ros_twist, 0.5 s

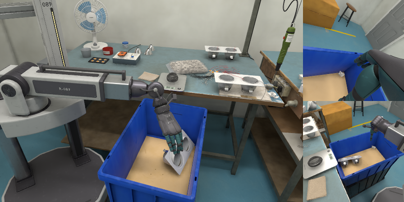R 503 461 753, -1 0 -100, 100 -1 -1, 93, tips 15 -10 122, 21 104 119, 4 105 123, -12 105 120, -28 101 99. Camera 1016 22 1387, -71 46 -54, 54 84 1

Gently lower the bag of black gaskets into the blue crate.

twist: {linear: {x: -0.120, y: 0.089, z: 0.183}, angular: {x: 0.00, y: -0.01, z: 0.36}}
gripper: {position: 0.093}
thumb: {thumb_x: 0.000, thumb_y: 0.000, thumb_z: 0.000}
index: {index_x: 0.000, index_y: 0.000, index_z: 0.000}
middle: {middle_x: 0.000, middle_y: 0.000, middle_z: 0.000}
ring: {ring_x: 0.000, ring_y: 0.000, ring_z: 0.000}
little: {little_x: 0.000, little_y: 0.000, little_z: 0.000}
